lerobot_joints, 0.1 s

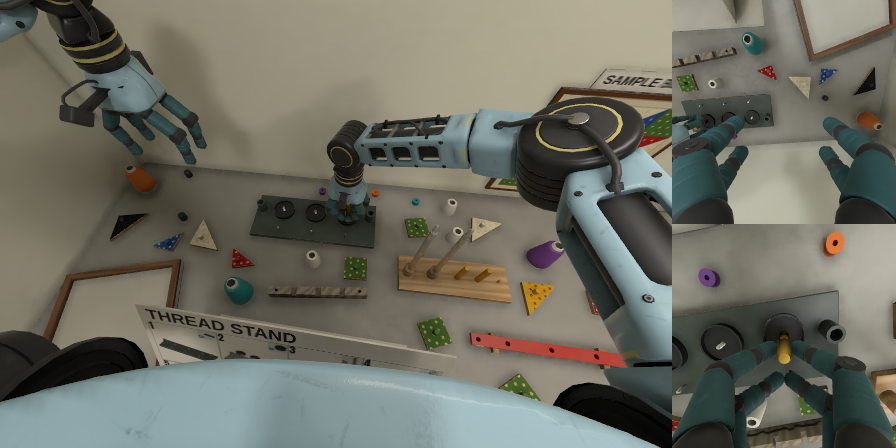R joints 91 3 -118 71 101 -64 165, 490 12 65, 1 0 -100, -18 -98 0, 12, tips 18 -14 129, 19 14 129, -19 8 127, -19 -8 127. L joints 122 69 -107 108 -75 98 121, 434 317 313, 0 -1 -100, 13 99 -1, 80, tips 18 48 131, 19 -48 131, -19 -49 131, -19 48 131. Torso joints 736. Base. Head 5 59. Camera 121 8 620, 51 4 -86, 9 -100 0
{"right_j1.pos": 91.1, "right_j2.pos": 3.1, "right_j3.pos": -118.4, "right_j4.pos": 70.9, "right_j5.pos": 100.7, "right_j6.pos": -63.6, "right_j7.pos": 165.5, "right_grip.pos": 11, "right_thumb_x.pos": 18.4, "right_thumb_y.pos": -14.3, "right_thumb_z.pos": 128.6, "right_index_x.pos": 18.6, "right_index_y.pos": 14.4, "right_index_z.pos": 129.0, "right_middle_x.pos": -18.6, "right_middle_y.pos": 7.8, "right_middle_z.pos": 126.9, "right_ring_x.pos": -18.6, "right_ring_y.pos": -7.6, "right_ring_z.pos": 127.0, "left_j1.pos": 121.6, "left_j2.pos": 69.0, "left_j3.pos": -106.9, "left_j4.pos": 108.2, "left_j5.pos": -75.5, "left_j6.pos": 98.3, "left_j7.pos": 121.4, "left_grip.pos": 72, "left_thumb_x.pos": 18.1, "left_thumb_y.pos": 48.2, "left_thumb_z.pos": 130.8, "left_index_x.pos": 18.6, "left_index_y.pos": -48.4, "left_index_z.pos": 130.9, "left_middle_x.pos": -18.6, "left_middle_y.pos": -48.5, "left_middle_z.pos": 131.0, "left_ring_x.pos": -18.6, "left_ring_y.pos": 48.4, "left_ring_z.pos": 131.2, "t1.pos": 735.5, "forward.pos": 0.0, "left.pos": 0.0, "turn_left.pos": 0.0, "pan.pos": 4.9, "tilt.pos": 58.9}

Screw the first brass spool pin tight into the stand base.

{"right_j1.pos": 91.2, "right_j2.pos": 3.2, "right_j3.pos": -118.4, "right_j4.pos": 71.1, "right_j5.pos": 100.7, "right_j6.pos": -63.7, "right_j7.pos": 165.2, "right_grip.pos": 15, "right_thumb_x.pos": 18.4, "right_thumb_y.pos": -15.9, "right_thumb_z.pos": 128.5, "right_index_x.pos": 18.6, "right_index_y.pos": 16.8, "right_index_z.pos": 128.8, "right_middle_x.pos": -18.6, "right_middle_y.pos": 9.4, "right_middle_z.pos": 126.8, "right_ring_x.pos": -18.6, "right_ring_y.pos": -9.2, "right_ring_z.pos": 126.9, "left_j1.pos": 121.7, "left_j2.pos": 69.1, "left_j3.pos": -106.9, "left_j4.pos": 108.4, "left_j5.pos": -75.5, "left_j6.pos": 98.3, "left_j7.pos": 121.5, "left_grip.pos": 72, "left_thumb_x.pos": 18.2, "left_thumb_y.pos": 48.4, "left_thumb_z.pos": 130.8, "left_index_x.pos": 18.6, "left_index_y.pos": -48.4, "left_index_z.pos": 130.9, "left_middle_x.pos": -18.6, "left_middle_y.pos": -48.5, "left_middle_z.pos": 130.9, "left_ring_x.pos": -18.6, "left_ring_y.pos": 48.4, "left_ring_z.pos": 131.1, "t1.pos": 735.6, "forward.pos": -0.1, "left.pos": 0.0, "turn_left.pos": 0.0, "pan.pos": 4.9, "tilt.pos": 58.9}
